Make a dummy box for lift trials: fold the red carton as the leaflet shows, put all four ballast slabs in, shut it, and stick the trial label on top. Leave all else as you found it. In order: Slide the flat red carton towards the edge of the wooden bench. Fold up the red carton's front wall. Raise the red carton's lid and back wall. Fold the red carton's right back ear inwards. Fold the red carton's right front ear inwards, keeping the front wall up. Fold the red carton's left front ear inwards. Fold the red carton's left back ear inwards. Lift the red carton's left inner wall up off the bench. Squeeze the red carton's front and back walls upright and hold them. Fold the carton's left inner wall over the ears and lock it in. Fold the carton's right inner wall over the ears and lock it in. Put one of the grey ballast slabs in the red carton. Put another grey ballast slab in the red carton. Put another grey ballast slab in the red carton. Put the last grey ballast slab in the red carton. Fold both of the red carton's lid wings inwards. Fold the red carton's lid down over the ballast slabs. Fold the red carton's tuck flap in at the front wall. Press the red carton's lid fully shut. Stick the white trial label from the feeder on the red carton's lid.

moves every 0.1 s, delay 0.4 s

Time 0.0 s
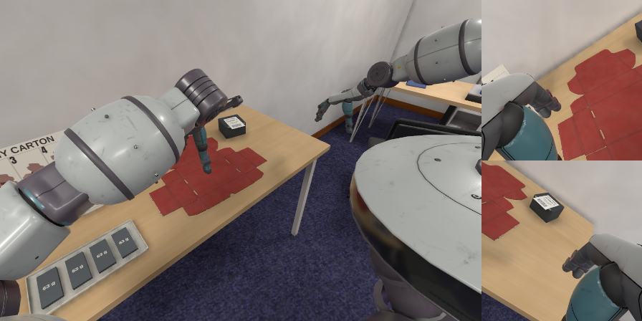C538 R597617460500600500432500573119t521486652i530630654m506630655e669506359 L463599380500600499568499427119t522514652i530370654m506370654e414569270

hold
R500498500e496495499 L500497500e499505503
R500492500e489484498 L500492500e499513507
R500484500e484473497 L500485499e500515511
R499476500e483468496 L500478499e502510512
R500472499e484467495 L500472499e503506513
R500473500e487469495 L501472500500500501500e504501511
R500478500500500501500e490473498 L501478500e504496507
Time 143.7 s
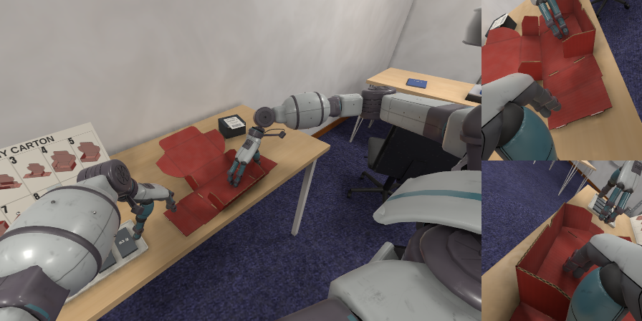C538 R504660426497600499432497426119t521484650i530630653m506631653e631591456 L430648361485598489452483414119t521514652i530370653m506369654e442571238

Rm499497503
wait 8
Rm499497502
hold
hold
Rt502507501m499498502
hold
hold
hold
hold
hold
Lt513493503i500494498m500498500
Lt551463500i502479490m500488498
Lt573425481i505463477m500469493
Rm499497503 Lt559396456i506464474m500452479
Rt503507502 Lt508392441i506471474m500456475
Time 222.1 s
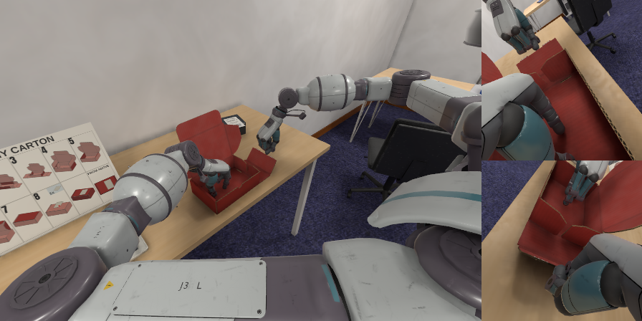C538 R531653462509599513415515450000t548584622i530557578m508550580e656577457 L478659405501600501431501427018t521469654i522415655m509446593e438585280

R496522500494500510500t501496503 Li500501500
R492513497494500510500t501497502i500499498 Lt500495500
R490507494494500510500t500498502
R490501494495500509500 Li500502500
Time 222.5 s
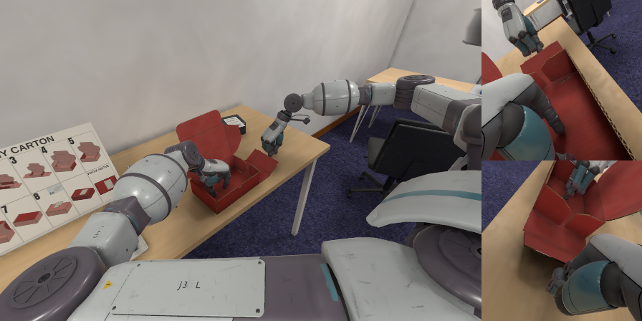C538 R535661466501600509414505450000t547582627i529558578m508550580e662582456 L478659405501600501431501428018t521469653i523415655m509445593e438584280

R491497495495500508500 Lt500494500
R491493496495500507500t500499501i500499500
R491493495495500507500i500499501 Li500503500
R489491494496500506500t500500501i501498502 Lt499494500
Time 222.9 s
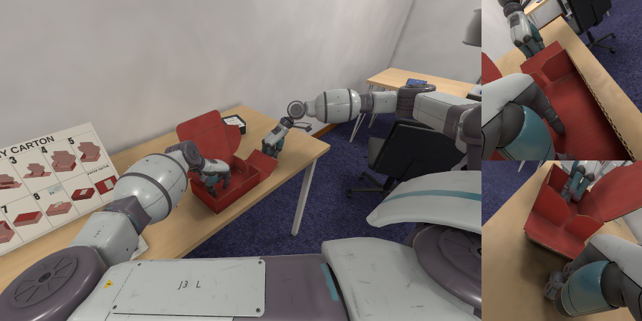C538 R533666464489599502414491450000t548578630i529557575m508550580e666589453 L478659405501600500431501428018t521469653i523415655m509445593e438584280

R489492493497500504500i501498502
R488490492i501498503e497495502 Lt499493499i500504500
R488490492500500500500i501498503
R489488494t499502499i501498504 Lt500493499
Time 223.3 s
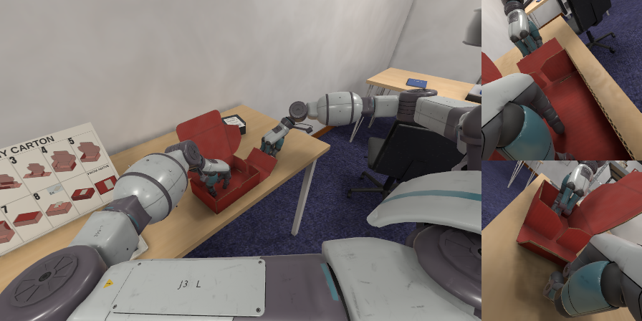C538 R529662461476597495416477451000t548577631i529556575m508550580e668593452 L478659405500600500431500428018t521469653i522415655m509445593e438584280

R491488495500500499500i501498504 Lt500492499i501505500
R490485494499500500500i501498505
R487485491498500502500i500498505
R483484488497500504500i499500500 Li501505500
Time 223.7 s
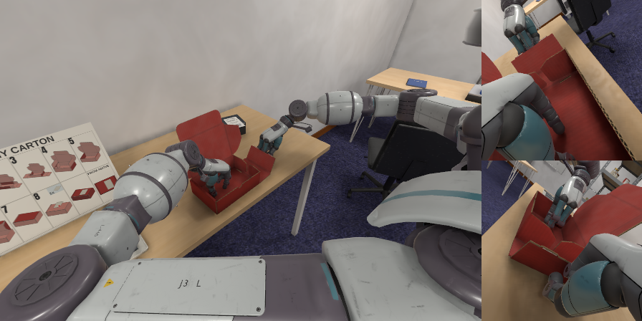C538 R525658457472596493417472452000t548576633i530554577m508550580e667592452 L478659405500600500431500428018t521469654i522415655m509445593e438584281

R481484485497500504500t498504497i499501498e493497502 Lt500491498
R478485482498500503500t498505495i499501497 Li501506499
R476487480498500502500t498506494
R474491478t498506494 Lt500490498
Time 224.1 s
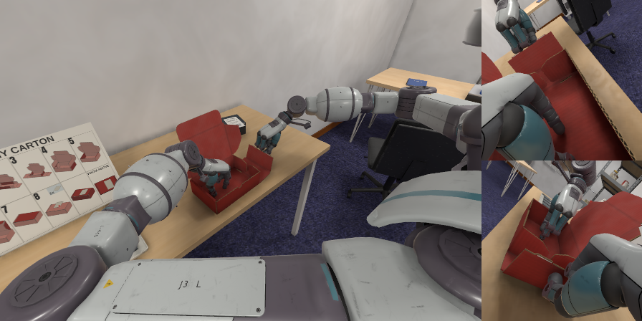C538 R521650453471596493417472452000t548575633i531551579m508550580e666590453 L478659405500600500431500428018t521469654i523416655m509445593e438584280

R474495479t498505494e481495504
R479499483t498506494 Lt500489498
R488502490t498506493 Li501506498
R510507507
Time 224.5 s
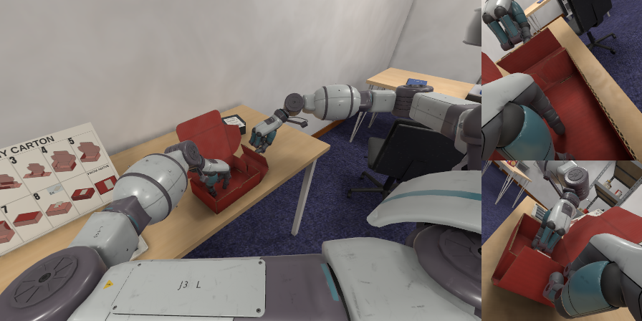C538 R514643446467594490419466452000t547577631i529553578m508550580e662589454 L478659405501600501431501428018t521469653i523416655m509445593e438584280

R531509524t499505495 Lt500489498i501508498
R544512535500500499500i500500499e540502493
R546512535500499498500e537497493
R545512532501498493500t499504498 Lt499489498
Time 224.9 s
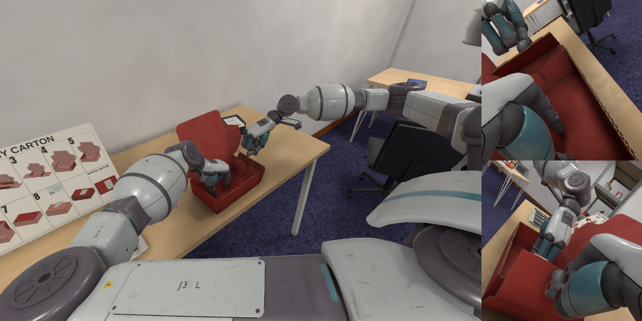C538 R506641438467594490419466453000t546579627i529553577m508550580e656587456 L478659405501600500431501428018t521469653i523415655m509445593e438584280

R545511529502497488500t500501502i500498500
R546511527503497485500t501500504 Lt499488498i500508499
R545511526503497485500e516484498
R530509518501498489500i500500499e510488499 Li501509499
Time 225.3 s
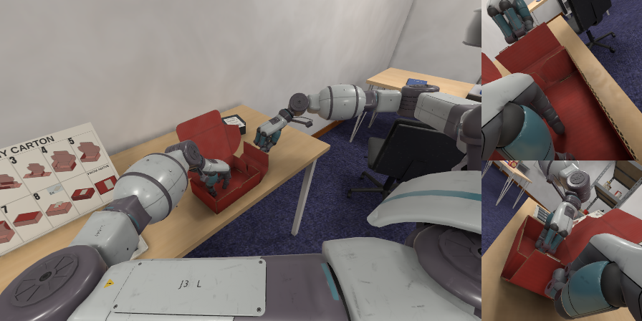C538 R522644448467594490419467452000t546580625i529554577m508550580e669588453 L478659405500600500431500427017t521468653i523416654m509445593e438584280

R511504509t500502500i500500499
Rt499502500 Lt499487498i501509499
hold
Rt499503499
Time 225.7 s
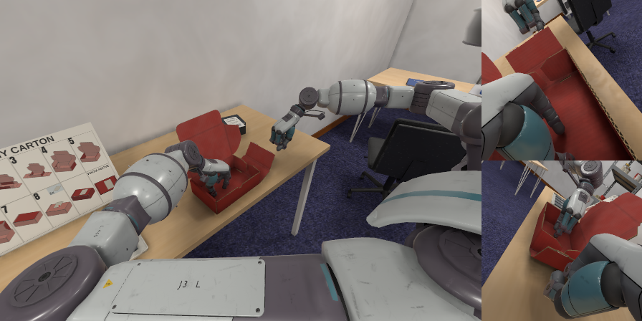C538 R542648458484598493416482448000t548577630i529553577m508550580e678584451 L478659405500600500431500427017t521468653i523416655m509445593e438584280

Rt499503498i500499499 Lt499487498
Rt499500502i500497502
Rt498486513i500491524m500501502
Rt492460525i500509559m500502506 Lt499486497
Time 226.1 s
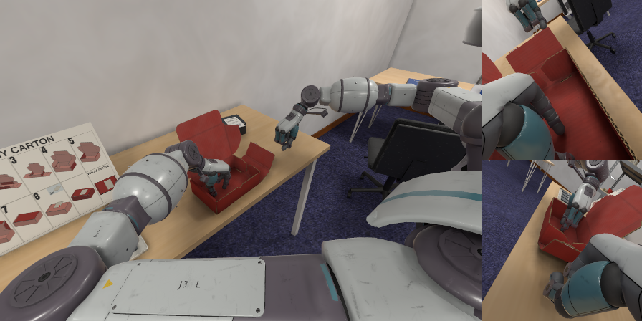C538 R546648460488599492416486447000t548577631i529554577m508550580e679582451 L478659405500600500431500427017t521468653i523416655m509445593e438584280

Rt483436521i498550573m501501507
R498503503500500500500t481440508i493578555m501503509 Li501510498
Rt484453497i494572518m501503508
Rt488470495i494537498 Lt501493499
Rt492484495i497512498 Lt501495499i501507499
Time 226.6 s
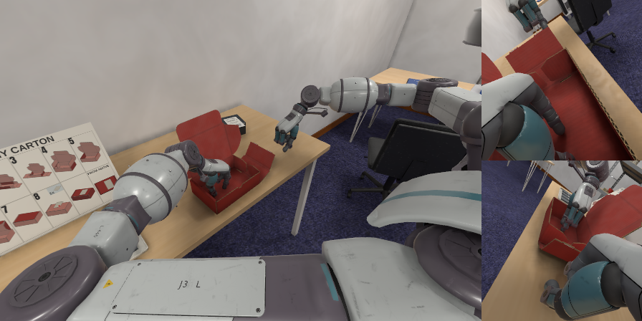C538 R546648460488599492416486447000t547558646i529547597m508550582e679582451 L478659405500600500431500427017t521468654i523416655m509445593e438584280

Rt495493498 Lt501497499
R496503500t498504501i499486502 Lt501498500i500506499
R489504495499499501500t499509502i500480502 Lt501499500
R483505490498498503500t500513502i500480502 Lt501500500
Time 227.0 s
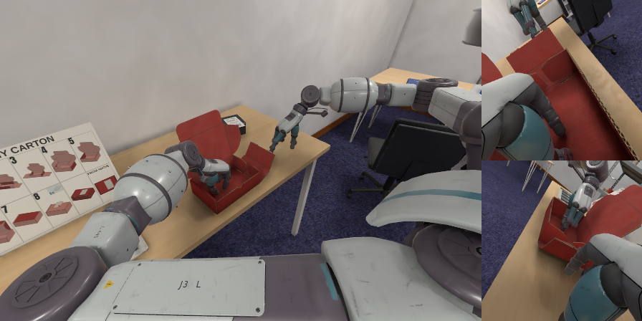C538 R546648460488599493416486447076t527494654i523627652m509554592e679582451 L478659406501600501431502428008t520461652i523418655m509445593e439585280

R480506488497497504500t500512500i500486501 Lt502502501
R481505488497497504500t500509499i500488501 Lt502503501i500505499
R484500490497498504500t500508499i500488501 Lt502504501i500504499
R487495492497500504500t500508500i501488501e496501501 Lt502505502
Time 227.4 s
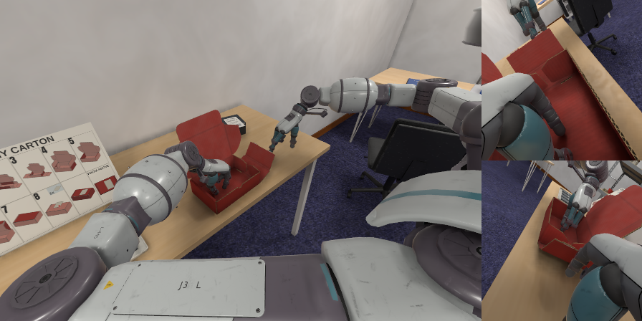C538 R545648459487599492416485447074t521492653i521617653m509554593e678583451 L478659406501600501431502428008t520461652i523419655m509445593e439585280

R488492493497500504500t500510500i500495500 Lt502506502i500503500
R488492492497500504500t499511500i500495500 Lt503507502
R487494491496500504500t500511500i500497500 Lt503508502i500502500
R486494491496500504500t500511500 Lt503509502
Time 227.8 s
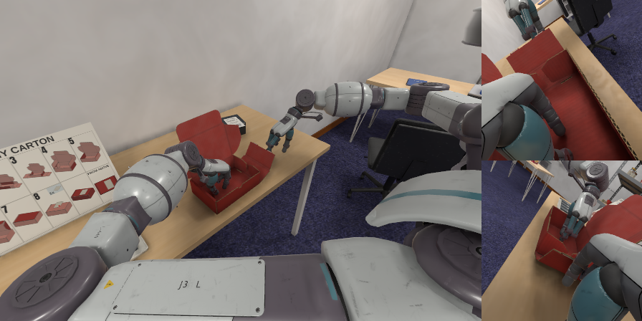C538 R538649454482598488419478445051t522506653i521600654m509554593e674586452 L478659406501600501431502428009t521462652i523419654m509445593e439585280

R486494491497500504500t501503500i501495500m500500499 Lt503510502i500501500
R486494491497500504500t501511498i502486497m500500497 Lt503511503i499500501
R486496490497500504500t501520496i503478495m500499496 Lt503512503i499499501
R485497490497500504500t499502500i499505500m499500501e494502501
